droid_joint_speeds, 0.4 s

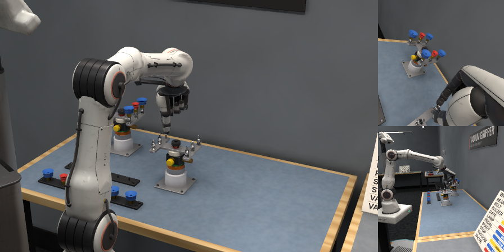R joints -26 8 98 11 51 -56, 562 335 187, 0 0 -100, 57 82 0, 1, tips 21 51 176, 22 84 178, 9 62 99, -14 58 88, -30 57 79. Torso joints 405. Camera -455 -955 917, 60 69 -41, 76 -65 1

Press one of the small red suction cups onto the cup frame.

[0.00, 0.00, 0.00, 0.00, 0.00, 0.00, 0.91, 0.000, -0.020, 0.000, -0.001, 0.015, 0.000, 0.000, 0.001, 0.008, 0.000, -0.003, 0.013, 0.000, -0.003, 0.013, 0.000]
